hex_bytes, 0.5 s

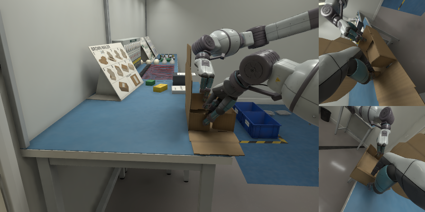R 197 273 922, -9 99 -11, -8 -11 -99, 14, tips 21 36 153, 22 86 155, 8 55 93. L 162 287 690, -53 85 -2, 5 1 -100, 0, tips 20 -50 152, 25 -66 154, 9 -56 78. Base. Camera 332, 0 32 95, 100 0 0

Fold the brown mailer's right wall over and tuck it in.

80A80583A807804804EFF8048357F07FF7C77F08088077D17FA8017F4800800800FFA800800800800800800800800800800800800
